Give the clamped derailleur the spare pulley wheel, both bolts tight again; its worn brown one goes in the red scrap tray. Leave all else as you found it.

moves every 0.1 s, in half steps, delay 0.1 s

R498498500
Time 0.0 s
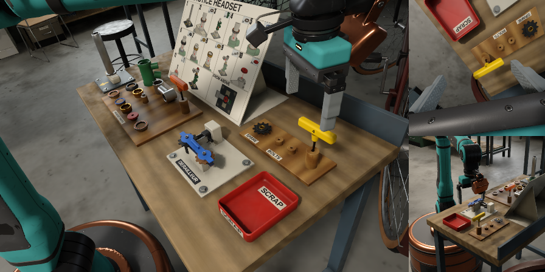C540 R533577350500600500478500597110

E505491
E515473
E524457
E524456
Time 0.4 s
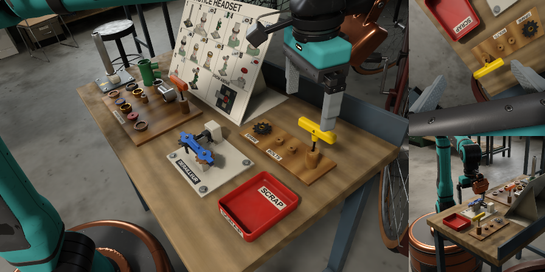C540 R533577350500600500478500597110

hold
hold
hold
hold
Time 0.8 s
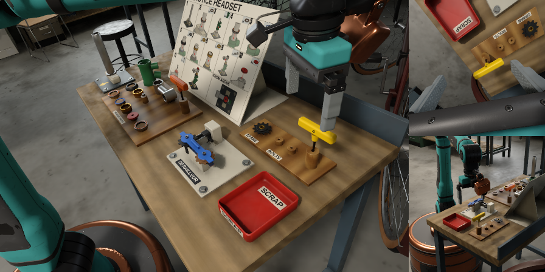C540 R533577350500600500478500597110

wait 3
R499502504500510500460
R503506507500524500460
R510514512500550500460
R516522515500572500460
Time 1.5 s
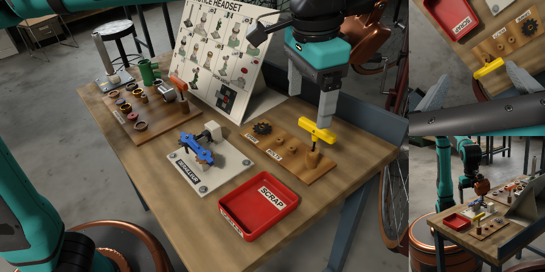C540 R533577351500600500482500598084

R520530518500596500470
R522536522500608500500
R521538521500614498500
R521536521500612500500
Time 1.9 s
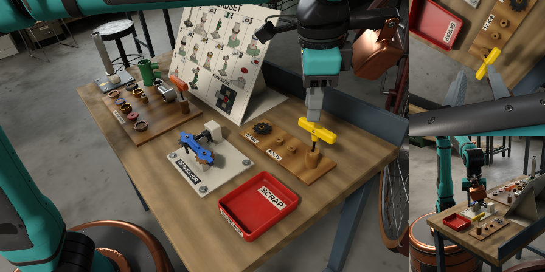C540 R536582353500600500529500596036

R518534518500598500500
R513532515500578500500
R505528511500550500500
R501522508498528499500
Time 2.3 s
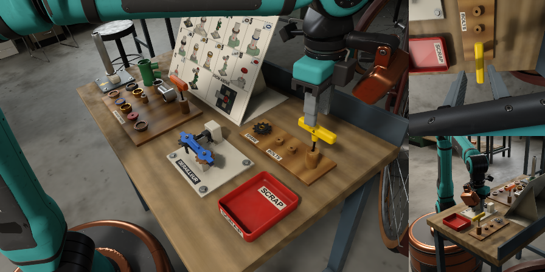C540 R539588357500600500576500565036

R499514504
hold
hold
hold
